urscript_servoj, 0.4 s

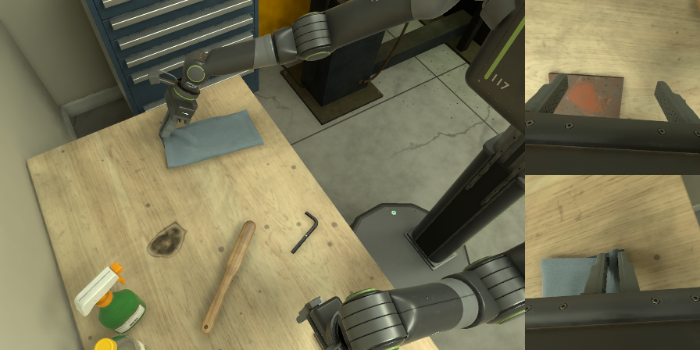R joints 36 37 35 54 -46 -20, 682 -536 26, 60 4 -80, -17 -97 -17, 14. L joints 46 0 78 6 -111 13, 641 140 172, 16 -5 -99, 0 -100 5, 110. Torso joints 877. Camera 773 162 892, -25 -44 -86, -87 49 0
servoj([0.6258, 0.6392, 0.6060, 0.9397, -0.8067, -0.3458]) # right
rq_move(224) # right
servoj([0.7977, 0.0056, 1.3535, 0.0995, -1.9454, 0.2247]) # left
rq_move(0) # left
set_torso([0.877])

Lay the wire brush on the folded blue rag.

servoj([0.6165, 0.6410, 0.6252, 0.9348, -0.8126, -0.3331]) # right
